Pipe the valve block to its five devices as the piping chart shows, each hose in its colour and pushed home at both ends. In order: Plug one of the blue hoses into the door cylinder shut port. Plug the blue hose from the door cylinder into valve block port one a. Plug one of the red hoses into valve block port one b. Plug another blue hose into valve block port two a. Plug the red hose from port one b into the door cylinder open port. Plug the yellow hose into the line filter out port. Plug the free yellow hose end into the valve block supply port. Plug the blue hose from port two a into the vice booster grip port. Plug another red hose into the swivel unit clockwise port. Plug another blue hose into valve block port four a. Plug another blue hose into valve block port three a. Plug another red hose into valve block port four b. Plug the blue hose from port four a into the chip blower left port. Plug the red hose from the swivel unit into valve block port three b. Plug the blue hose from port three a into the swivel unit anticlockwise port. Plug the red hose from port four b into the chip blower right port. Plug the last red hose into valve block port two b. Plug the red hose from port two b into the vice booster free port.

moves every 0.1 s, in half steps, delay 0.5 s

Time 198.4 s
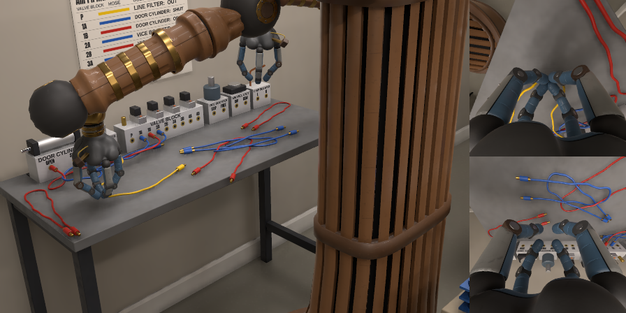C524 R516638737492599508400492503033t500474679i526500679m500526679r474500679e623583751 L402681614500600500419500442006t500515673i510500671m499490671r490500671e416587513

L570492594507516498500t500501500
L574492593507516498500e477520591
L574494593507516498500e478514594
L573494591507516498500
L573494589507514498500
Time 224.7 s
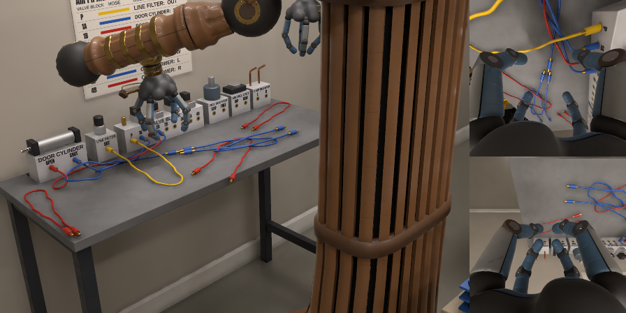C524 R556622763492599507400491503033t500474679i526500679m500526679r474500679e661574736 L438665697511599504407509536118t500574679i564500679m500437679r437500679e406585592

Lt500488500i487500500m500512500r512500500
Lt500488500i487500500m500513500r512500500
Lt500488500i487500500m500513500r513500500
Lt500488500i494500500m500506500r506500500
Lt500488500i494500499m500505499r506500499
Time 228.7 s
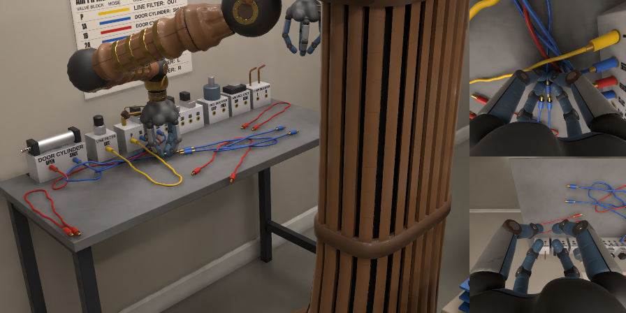C524 R556622763492599507400492503033t500474679i526500679m500526679r474500679e661574736 L434687697500600500411500545015t500512680i514499680m500478679r477500679e410591598

L509492498t500473480i460503470m499532477r529499480
L516482503t500474481i461503471m497527481r524499483
L525476506t500479486i468503478m497520487r517499489
L534478506t500484490i476502485m497512493r510499494
L536482507t500486492i478502488m497510495r507499496
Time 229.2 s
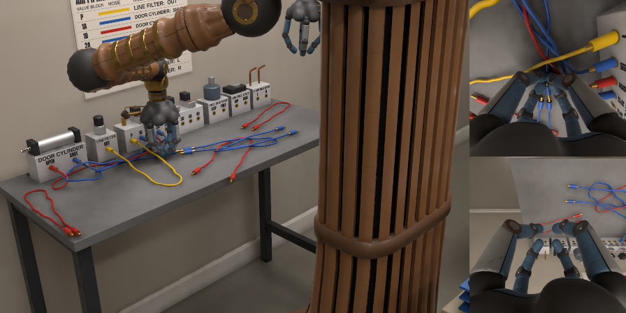C524 R556622763492599507400492503033t500474679i526500679m500526679r474500679e661574736 L434687697500600500411500545001t500508679i512497679m502487674r488501673e410591598

L534484506i478502487
L528486504
L516490501t500485491
L506494500i477502486r508499495
hold
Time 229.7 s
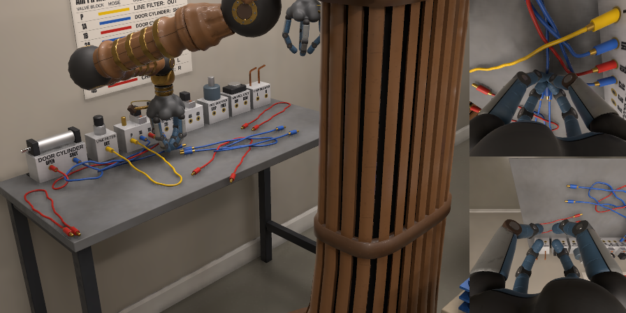C524 R556622763492599507400492503033t500474679i526500679m500526679r474500679e661574736 L441683699500600500411500545001t500508679i512498680m503488674r488501674e411590600

hold
hold
L502498499
L513498504500494500500
L526496512502490501500e510500524
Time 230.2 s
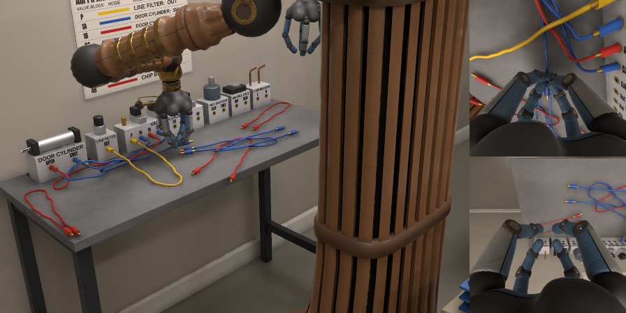C524 R556622763492599507400492503033t500474679i526500679m500526679r474500679e661574736 L446681700500600500411500545001t500509680i513498680m503488675r488501674e411590603

L540494520502484501500t500483490i475502485m497512493r510499494
L553492526500480500500t500481488i471502482m497516490r514499492
L558492530500480500500t500478485i467502478m497519487r517499489
L557492534500482500500t500475483i464502474m497523484r521499486
L557492540501484498500t500473480i461502470m497526481r524499482e531502555
L558492544501484498500t500470478i458502466m497529478r527499479
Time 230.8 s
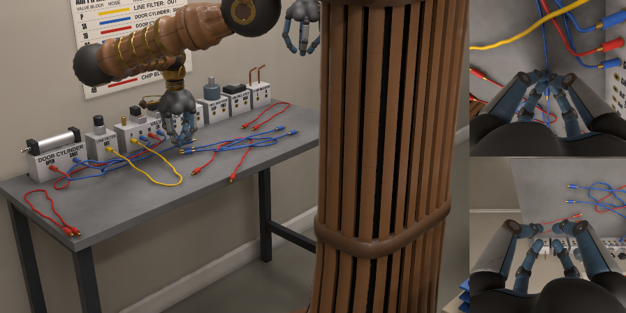C524 R556622763492599507400492503033t500474679i526500679m500526679r474500679e661574736 L449680702500600500408500540001t500509680i513498680m503488675r488501674e412590605

L559490547502486501500
L559492547502488501500
L558494549502490499500
L560494551502490499500r526498480
L558496549502492499500e547498554
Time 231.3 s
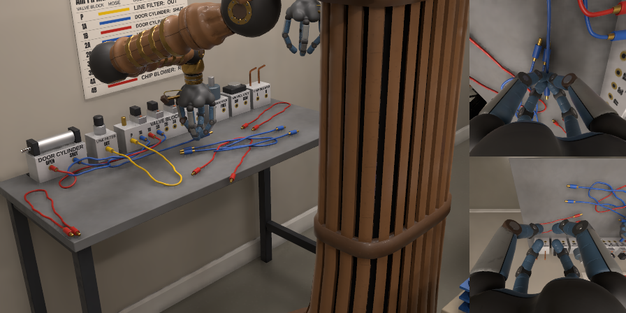C524 R556622763492599507400492503033t500474679i526500679m500526679r474500679e661574736 L464678712500600499403500523000t500508680i512498680m503489674r489501674e419591617

L552496543502494499500e542496548
L542494534503494497500e533500535
L532496526503496497500e527502527
L521496515
L511496505502500499500
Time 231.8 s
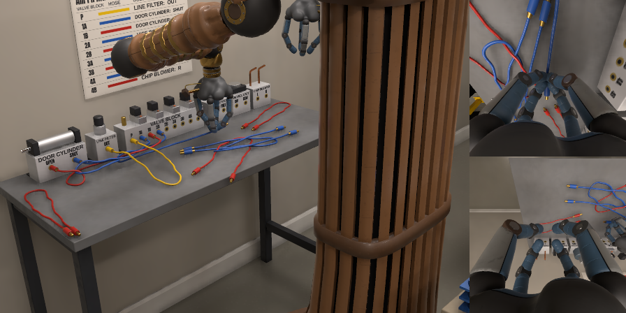C524 R556622763492599507400492503033t500474679i526500679m500526679r474500679e661574736 L478677725499600499401499511000t500508680i512499680m503489674r489502674e430592632

hold
hold
L510498503
L513498506502498499500
L516496511502496499500
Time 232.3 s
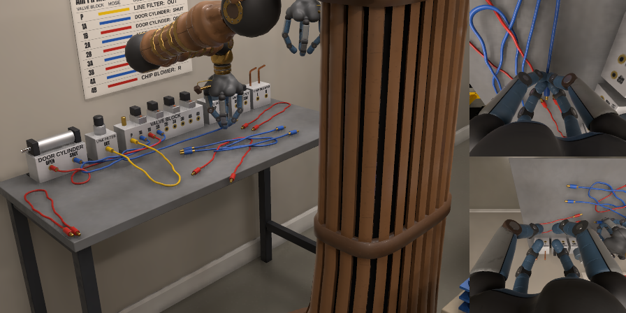C524 R556622763492599507400492503033t500474679i526500679m500526679r474500679e661574736 L485677732499600499400499507000t500508680i512499680m503489674r489502674e438591641

L517494512
L516496509501498498500
L514496508
L511496505503498497500
hold
hold
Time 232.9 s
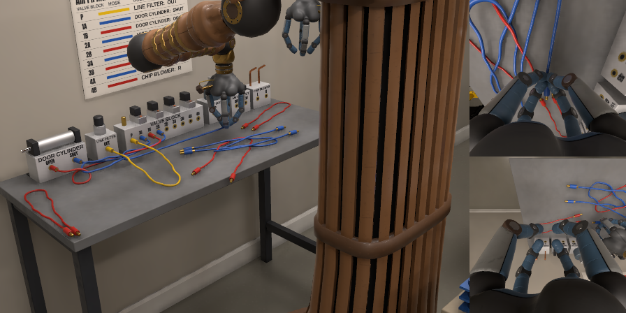C524 R556622763492599507400492503033t500474679i526500679m500526679r474500679e661574736 L487677734499600499400499505000t500508680i512499680m503490674r489502674e439592642

hold
hold
L513496506
L518498510
L521498515
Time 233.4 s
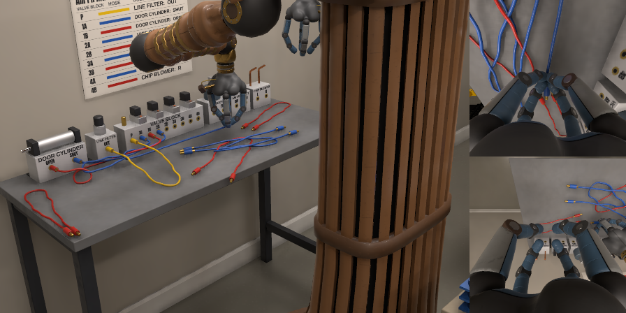C524 R556622763492599507400492503033t500474679i526500679m500526679r474500679e661574736 L488677735499600499400499503000t500508680i512499680m503490674r489502674e441592643

L524496518
L525494516
L523496513
hold
hold
hold
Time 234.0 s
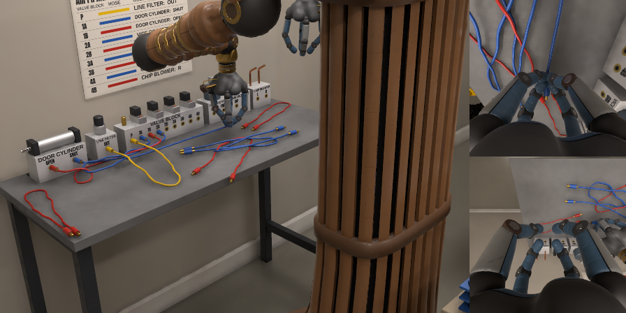C524 R556622763492599507400492503033t500474679i526500679m500526679r474500679e661574736 L490677736499600499400499503000t500508680i512499680m504490674r489502674e443592645

hold
hold
hold
L504490493502504499500
L497484482
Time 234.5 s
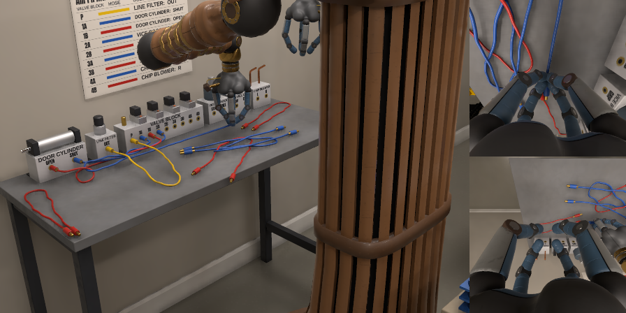C524 R556622763492599507400492503033t500474679i526500679m500526679r474500679e661574736 L492677739499600499400499503000t500508680i512499680m504490674r489502674e445592647

L490480470501506496500e471492479
L483478459501508498500
L477478458501508498500
L479482460501508498500
L482486470
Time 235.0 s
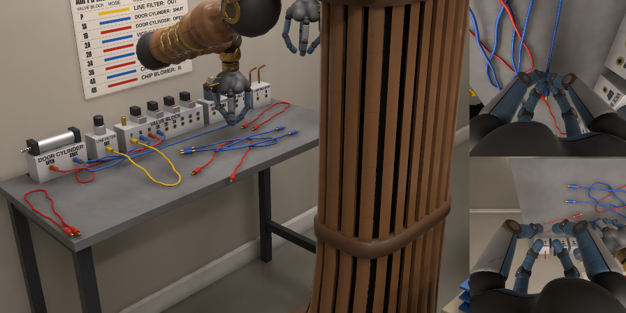C524 R556622763492599507400492503033t500474679i526500679m500526679r474500679e661574736 L492676737499600500400499505000t500508680i512499680m504489674r489501674e445591647

L486490477498504499500t500473481i460502470m497526481r524499483
L491494487t500475483i464502473m497522484r520499485
L499496496t500481487i471502481m497515490r513499491
L509498498500502500500t500485491i477502486m497510494r508499495
L516500501
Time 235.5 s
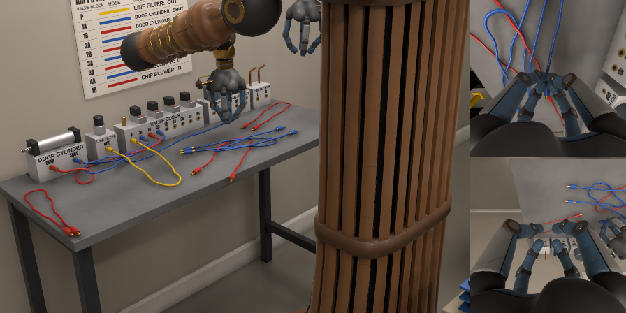C524 R556622763492599507400492503033t500474679i526500679m500526679r474500679e661574736 L488672728500600501401500511000t500508680i512498680m503489674r489501674e435590639

L525502501500504500500
L530504503500506500500
L534504504500506500500
L536504507500506500500t500483490i474502484m496512493r510499494e524498524
L538502507502506501500t500480487i470502480m496516490r514499491e522496523
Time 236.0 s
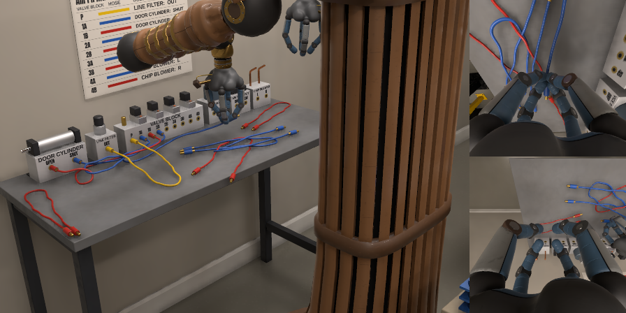C524 R556622763492599507400492503033t500474679i526500679m500526679r474500679e661574736 L487671727500600500401500513000t500508680i513498681m504489675r489501674e433590637

L536502507502506499500t500477485i467502477m496519487r517499488
L532502505t500474482i463501473m496522484r521499485
L528500504501502498500t500472480i460501469m496526481r524499482
L522498503501502498500t500469478i457501466m496529478r527499480
L516496503m496528478
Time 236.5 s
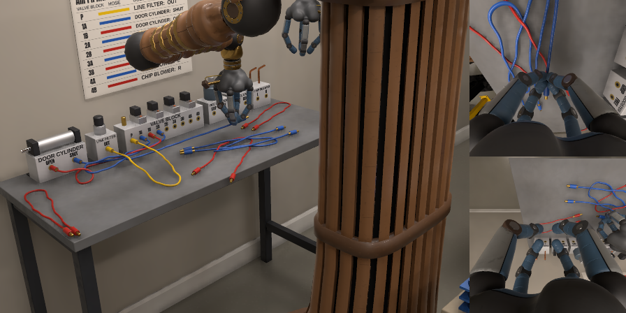C524 R556622763492599507400492503033t500474679i526500679m500526679r474500679e661574736 L495673728499600499402499518000t500509680i513499681m504489675r489501674e438590641

hold
Lr527498479
L510496501
L499498502503498497500
L486500504503494497500
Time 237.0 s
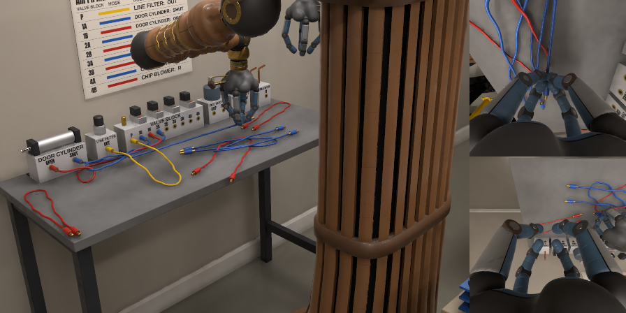C524 R556622763492599507400492503033t500474679i526500679m500526679r474500679e661574736 L499674729499600499402499521000t500509680i512499680m504490674r489502674e441590644

L469502507502492499500
L453504509501490498500
L443510510501488498500
L440516511502486499500e490502491
L445524515502486501500t500472480i460502469m496526481r524499482
L456530516500488500500t500476484i465502475m496521486r519499487
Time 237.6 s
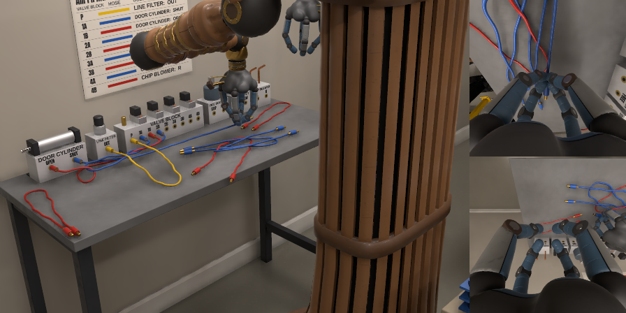C524 R556622763492599507400492503033t500474679i526500679m500526679r474500679e661574736 L497674730499600499402499519000t500509680i512499680m504490674r489501674e440591644

L473534513t500479487i469502479m496517489r515499490
L486532506502496501500t500476484i465502475m496521486r519499487
L494524500t500473482i461502472m496524483r522499484
L497516497t500474483i463502473m496523484r521499485
Lt500480487i470502480m496516490r514499491
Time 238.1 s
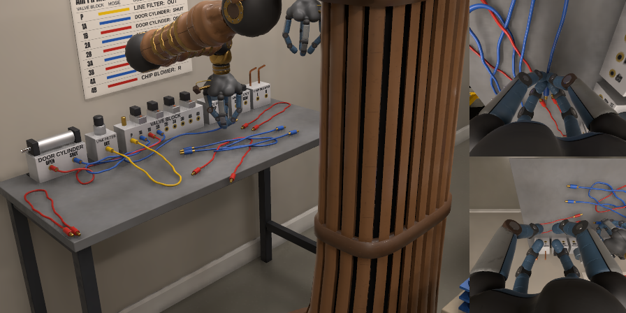C524 R556622763492599507400492503033t500474679i526500679m500526679r474500679e661574736 L483678734500600500400500508000t500508680i512498680m504489674r489501674e438592641

Lt500484490i476502485m496510494r508499495
L501498498
hold
hold
hold
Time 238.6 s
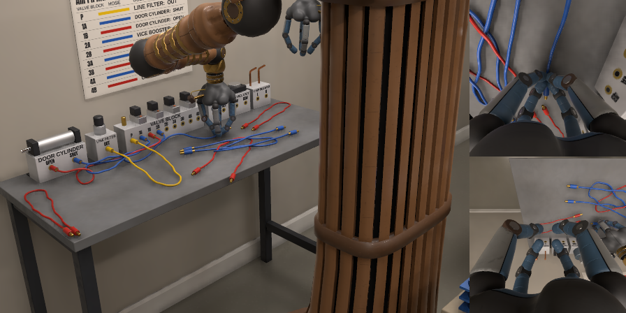C524 R556622763492599507400492503033t500474679i526500679m500526679r474500679e661574736 L479686736500600499400500504000t500508680i512498681m504489675r489501674e440595641

hold
hold
hold
hold
Lt500491493i483502489m496506496r504500497
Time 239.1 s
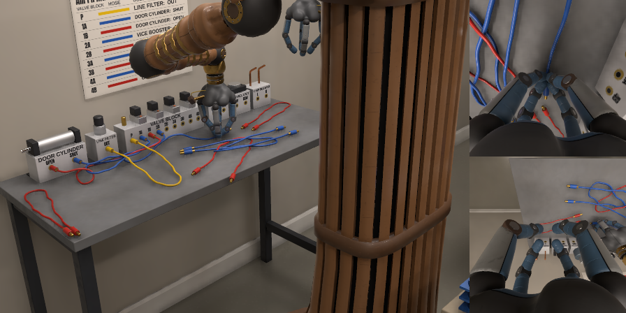C524 R556622763492599507400492503033t500474679i526500679m500526679r474500679e661574736 L479687736500600500400500504000t500508680i513498681m504489675r489500674e440596641

Lt500505498i499502495m496495501r494500502
Lt500515500i512502499m496486504r486500505
Lt500516501i513502499m497485505r486499505
Lt500514500i512501500m499488503r490499503
Lt500505499i506500500m500495501
Li502500500m500499500
hold
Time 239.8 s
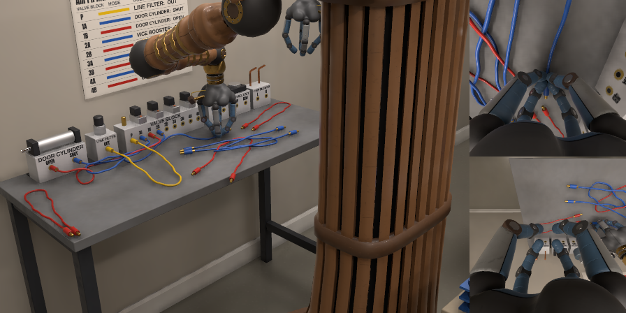C524 R556622763492599507400492503033t500474679i526500679m500526679r474500679e661574736 L479687736500600500400500504003t500510679i514499680m503488675r488501674e440596641

hold
hold
hold
L499496496
L499478496
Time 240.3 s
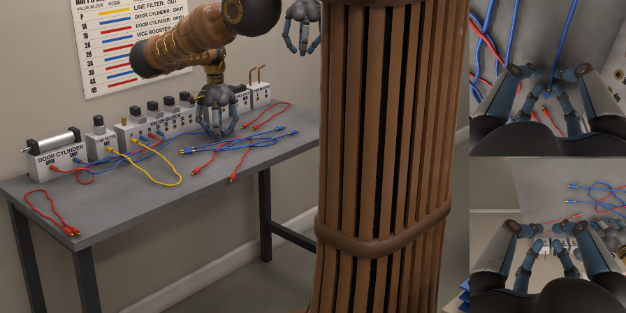C524 R556622763492599507400492503033t500474679i526500679m500526679r474500679e661574736 L479687736500600500400500504034t500527679i527500679m500473679r474500679e440596641

L499454498
L499434496e488466507
L497426491500498500500e482462503
L476440474500486500500e470476483
R499498498501502498500 L453460456501474498500
R483504493501510498500 L436474447501468498500
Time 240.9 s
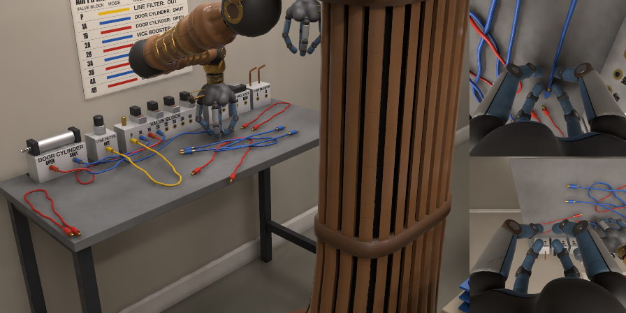C524 R556622763492599507400492503033t500474679i526500679m500526679r474500679e661574736 L479685736500600500400500504034t500527679i527500679m500473679r473500679e439595641

R469514486500518500500e472506517 L431482444501466498500
R453526482502528501500 L431488446501464498500
R442532476502536501500 L429492445501464498500e461508436
R435536474502540501500 L430494441501462498500e462508432
R432538475502542501500 L429492437501462498500e465510429
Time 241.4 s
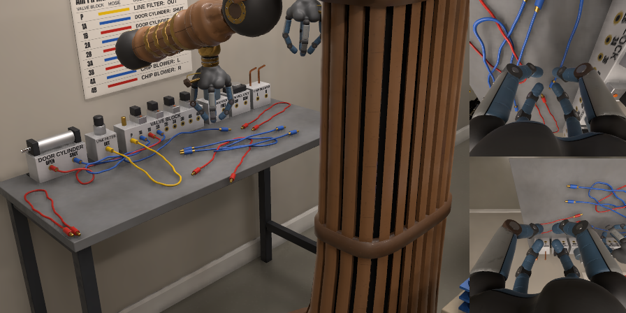C524 R556622764492599507400492504033t500474679i526500679m500526679r474500679e661574737 L474669731500600501400500494034t500526679i527500679m500473679r473500679e431588635

R431540473502544501500e428504533 L429490437500462500500e469510428
R431540471502544501500e428490533 L429490439502462501500e473510431
R431538471502544501500e421508526 L429494439502462501500e477510430
R430538475501544502500e418530517 L427496438502462499500e481510432
R430538477501542502500 L429494439502462499500
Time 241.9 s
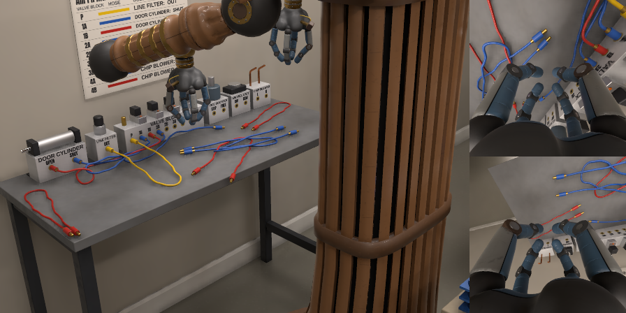C524 R543630759495599510406492532033t500474679i526500679m500526679r474500679e648578743 L455666716501600503408502460034t500526679i527500679m500473679r473500679e418591616

R429540479502542501500 L429492439500462500500
R428542476502544501500 L429492439500462500500
R428542474502544501500e413520505 L429494439502462501500e490506436
R430540475502544501500e414494510 L432494436501462502500e492502437
R432536477502542501500e416502502 L430492435501462502500e496504438
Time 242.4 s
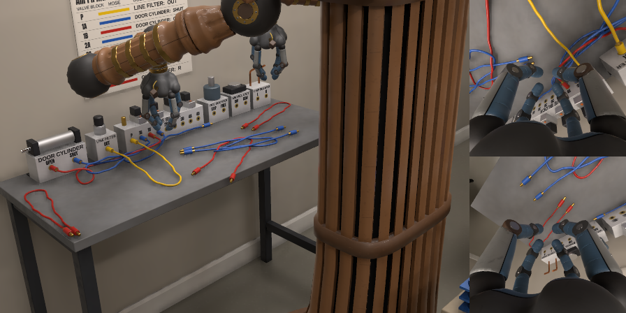C524 R524641753500599512427492568033t500474679i526500679m500526679r474500679e627582750 L435664700500600506429504430034t500526679i527500679m500473679r473500679e410594594

R434536478501542502500e419524490 L431492437502464501500e500506444
R438536477501540502500e425532486 L436492443502464501500e500504450
R446532479502534501500 L444492452501468502500
R455526484502528501500 L451492460499474502500
R466520488499522502500 L465492471499482502500
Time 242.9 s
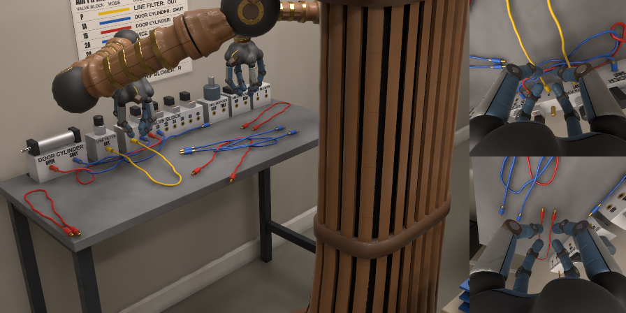C524 R502655746506599512466491593033t500474679i526500679m500526679r474500679e599589752 L413662681497600507463506407034t500526679i527500679m500473679r473500679e407597570

R478514491499514502500 L479494479499488502500
R491506495501506502500 L493496488
L499498496500498500500
hold
R502500501500500500500
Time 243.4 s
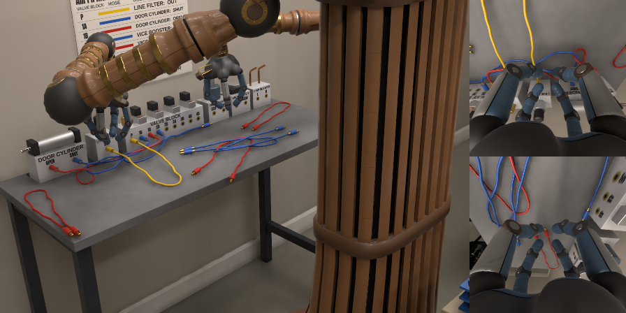C524 R487663741510599510496490599033t500474679i526500679m500526679r474500679e584595748 L397661669494600508490507401034t500526679i527500679m500473679r473500679e408598559

hold
hold
hold
hold
hold
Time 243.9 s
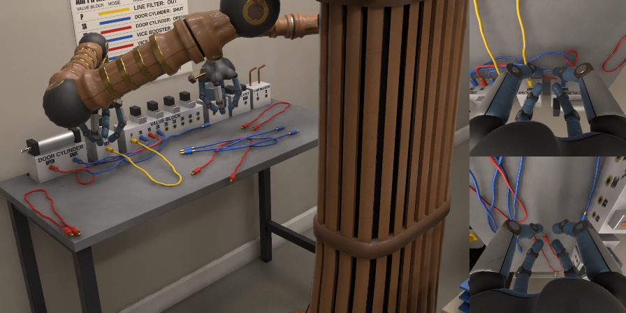C524 R484665740510599510503490599033t500474679i526500679m500526679r474500679e581597747 L394661666494600507496507400034t500526679i527500679m500473679r473500679e408598557

R504498501 L504496501
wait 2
R502498499
hold
R498498493499496502500t500495500i505500500m500505500r495500500 L501506496
R490498484497490503500t500489500i510500500m500511500r490500500 L501520490498500499500
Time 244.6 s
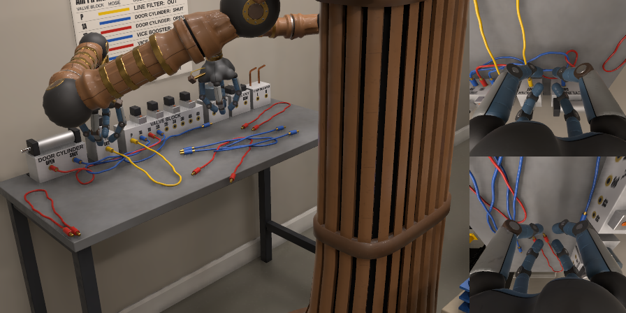C524 R484665740510599510503490599033t500474679i526500679m500526679r474500679e581597747 L394660666494600507496507400034t500526679i527500679m500473679r473500679e408598557

R479498473496482505500t500485500i515500500m500515500r485500500 L499538483495500496500
R469498464494474507500t500483500i517500500m500517500r483500500e476496497 L497554476493500494500e508514500
R461500457492470506500t500483500i518500500m500518500r482500500e470494497 L496562472493500494500e509518498
R459500454492468506500t500483500i519500500m500518500r481500500e466498494 L499562475493498494500e510522501
R459500450489466507500t500483500i519500500m500518500r481500500e465502492 L502558480495500496500e511522503
R458498452488466507500t500483500i518500500m500518500r482500500e466500490 L502550486496500499500e511520505
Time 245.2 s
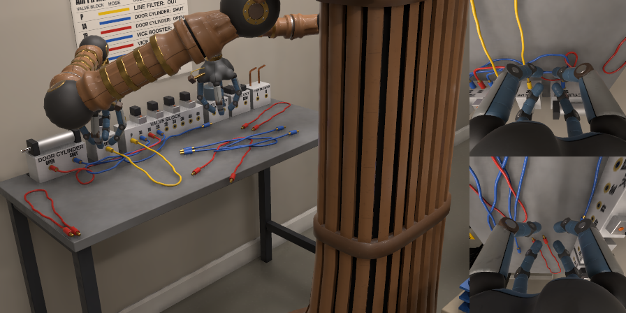C524 R482665738508599509498492600048t500466679i533500679m500533679r467500679e580597747 L394664665494600506496506400034t500526679i527500679m500473679r473500679e408599556

R461500451488466505500t500483500i518500500m500518500r482500500e462502488 L502540492e508516507
R461500451490464505500t500483500i518500500m500519500r482500500e460500488 L503530497500500500500
R461502451490466505500t500483500i518500500m500518500r482500500e458502485 L504520499
R458502452488468505500t500483500i518500500m500518500r482500500e455502482 Lr501501500
R462508459489472503500t500485500i518500500m500518500r482500500e455502482
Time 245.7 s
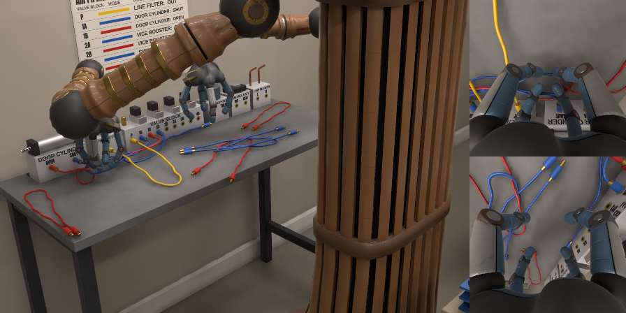C524 R470665726501600502468499595103t500438679i561500679m500560679r439500679e573596746 L393681658500600500496500400034t500526679i527500679m500473679r473500679e411604555

R469516472491476502500t500486500i518500499m500518499r482500499 L502498499
R475520484495484503500t500483500i517500499m500517499r483500499
R487520494t500490500
R498516501t500494500m500506500
R502508501500500500500t500497499
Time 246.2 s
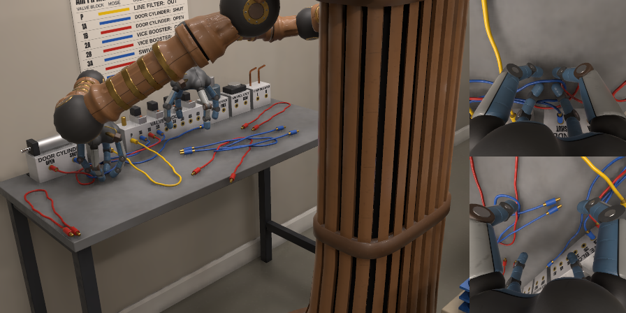C524 R458666712499600491439506579160t500410679i589500680m500589680r411500680e562596742 L393687658500600500496500400034t500527679i527500679m500473679r473499679e413607555

Rt500498499
R502498501
hold
hold
hold
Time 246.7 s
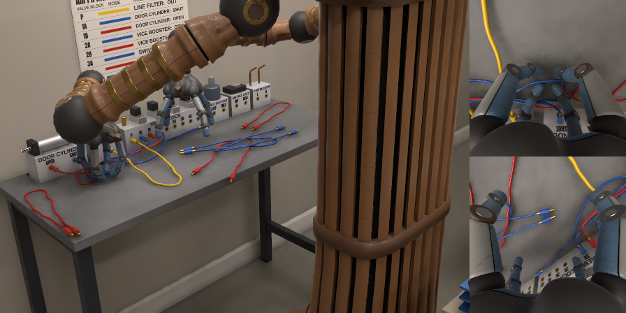C524 R453671709500599488432508573196t500391679i609500679m500610679r391500679e556598739 L393687658500600500496500400034t500527679i527500679m500473679r474500679e413607555

L499498502t500496500i496500500m500505500r505501500
L496498505r505500500
Lt500496500i495500500m500505500r505500500
Lt500495500i495500500m500505500r505500500
Li495500500m500505500r506500500
Lt500495500i495500500m500506500r506500500
Lt500494500i494500500m500506500r506500500
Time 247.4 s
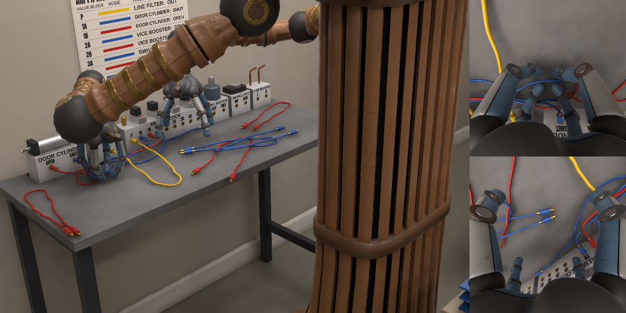C524 R453671709500599488432509573196t500390678i609500679m500610679r391500679e556598739 L393687658500600500496500400032t500525679i526500679m500474679r475500679e413607555

Lt500494499i494500499m500506499r507500499
Lt500493499i493500499m500506499r507500499
Lt500497499i492500499m500507499r508500499
Li497500498m499508498r503500498
Lm499510498
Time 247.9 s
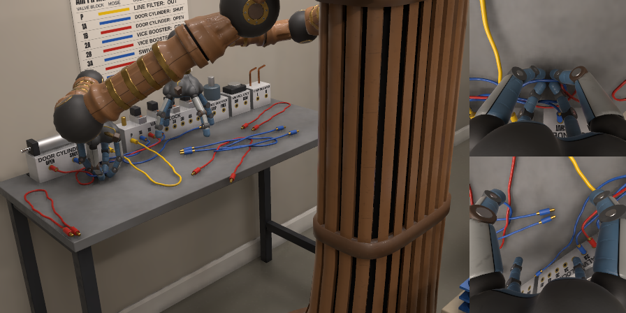C524 R453671709500599488432509573196t500390678i609500679m500610679r391500679e556598739 L393687658500600500496500400018t500519679i519500679m500482679r483500680e412607556

Lt500489495i486500493m500513493r514500493
L504498501t500480489i470499483m500526482r529500483
L509496505t500471481i458499470m500537469r541500470
L516494509t500470479i456501467m500540466r543500466
L525492516t500472480i458501468m501539468
